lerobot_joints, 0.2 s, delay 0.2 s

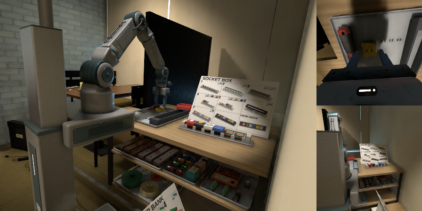R joints -15 40 -12 105 13 36 -7, 562 56 51, 0 0 -100, 5 -100 0, 58. Torso joints 598. Base. Camera -367 -729 323, 74 64 -22, 66 -75 5
{"j1.pos": -15.1, "j2.pos": 40.1, "j3.pos": -11.6, "j4.pos": 104.9, "j5.pos": 12.7, "j6.pos": 36.2, "j7.pos": -7.2, "grip.pos": 53, "t1.pos": 597.8, "forward.pos": 0.0, "left.pos": 0.0, "turn_left.pos": 0.0}

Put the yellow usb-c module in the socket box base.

{"j1.pos": -14.6, "j2.pos": 42.3, "j3.pos": -10.9, "j4.pos": 104.8, "j5.pos": 13.2, "j6.pos": 34.2, "j7.pos": -7.6, "grip.pos": 53, "t1.pos": 597.8, "forward.pos": 0.0, "left.pos": 0.0, "turn_left.pos": 0.0}
